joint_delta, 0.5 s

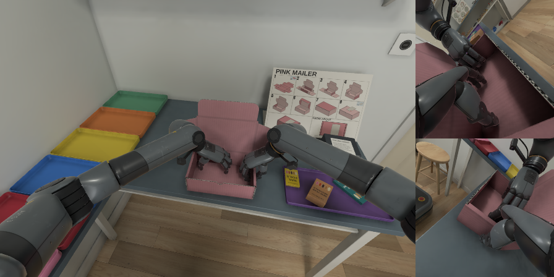R joints 59 40 -64 76 95 -62 -52, 611 -91 806, -1 -12 -99, 1 99 -12, 8, tips 17 43 122, 25 68 124, 6 68 123, -14 68 120. L joints 46 35 -48 81 77 -58 -51, 634 65 806, 17 2 -98, -9 100 1, 80, tips 17 2 124, 28 -95 125, 6 -95 125, -17 -95 121. Torso joints 639. Base. Head 9 41. Camera 134 13 1401, 74 11 -66, 15 -99 0

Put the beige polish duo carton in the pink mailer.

R501499499500498500503547t500471501i501517501m500518501r498517501 L500500500500500500500499t500500500i500500500m500501500r500500500 B500500500 E500500
